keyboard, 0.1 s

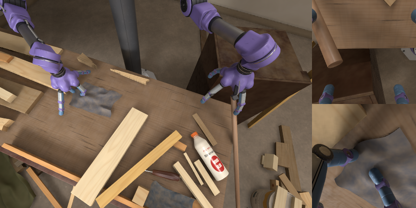R -434 742 419, 0 100 0, 95 0 -31, 35, tips 0 -27 179, 144 0 160, 0 28 178, -144 0 160. L 341 607 350, 0 100 0, -92 0 -39, 195, tips 0 110 179, 110 0 179, 0 -110 179, -110 0 179. Camera 1500, 3 90 43, 100 -3 0

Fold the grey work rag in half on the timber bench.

-
